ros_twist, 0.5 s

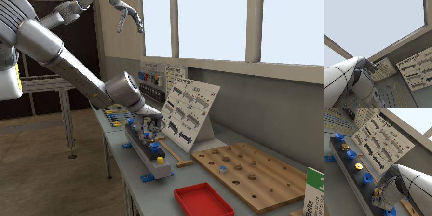R 475 -522 98, -1 0 -100, 98 21 -1, 12, tips 15 30 134, 17 68 135, 7 48 68, -11 46 60. L 674 -29 506, 0 0 -100, -100 0 0, 104, tips 9 10 133, 25 -112 135, 6 -113 135, -11 -113 131. Camera 85 -1242 415, 51 82 -24, 84 -54 -5

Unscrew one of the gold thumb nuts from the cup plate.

right_twist: {linear: {x: -0.001, y: -0.003, z: 0.000}, angular: {x: 0.00, y: -0.01, z: 0.74}}
right_gripper: {position: 0.000}
right_thumb: {thumb_x: 0.000, thumb_y: 0.000, thumb_z: 0.000}
right_index: {index_x: 0.000, index_y: 0.000, index_z: 0.000}
right_middle: {middle_x: 0.000, middle_y: 0.000, middle_z: 0.000}
right_ring: {ring_x: 0.000, ring_y: 0.000, ring_z: 0.000}
left_twist: {linear: {x: 0.000, y: 0.000, z: 0.000}, angular: {x: 0.00, y: 0.00, z: 0.00}}
left_gripper: {position: 0.104}
left_thumb: {thumb_x: 0.000, thumb_y: 0.000, thumb_z: 0.000}
left_index: {index_x: 0.000, index_y: 0.000, index_z: 0.000}
left_middle: {middle_x: 0.000, middle_y: 0.000, middle_z: 0.000}
left_ring: {ring_x: 0.000, ring_y: 0.000, ring_z: 0.000}
